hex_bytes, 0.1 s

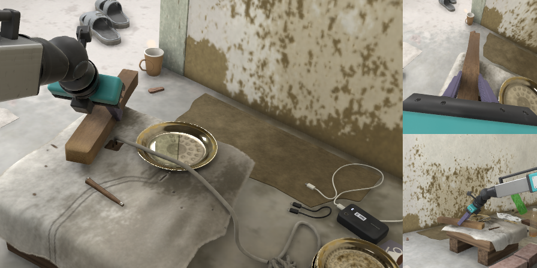R -156 592 897, 12 77 62, 98 0 -19, 45. Camera 800, 5 58 82, 100 -8 0

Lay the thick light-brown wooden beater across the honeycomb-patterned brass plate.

85C87C7417E9805824BA1
